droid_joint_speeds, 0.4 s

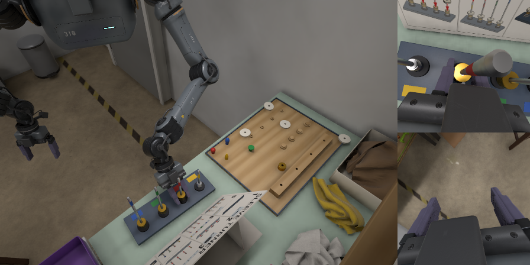R joints 56 72 -93 134 -62 -45 151, 302 -300 831, 25 -4 -97, -18 -98 0, 94. L joints 30 27 -54 87 -6 -73 81, 595 188 794, 57 25 -78, 40 -92 0, 33. Torso joints 434. Base. Camera 996 167 1632, -62 14 -77, 25 97 -2

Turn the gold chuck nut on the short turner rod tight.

[-0.01, -0.01, -0.01, 0.01, 0.00, -0.02, 0.02, 0.00, -0.11, 0.13, -0.04, 0.23, 0.06, -0.08, 0.02, 0.66, 0.000, 0.000, 0.000, -0.002]
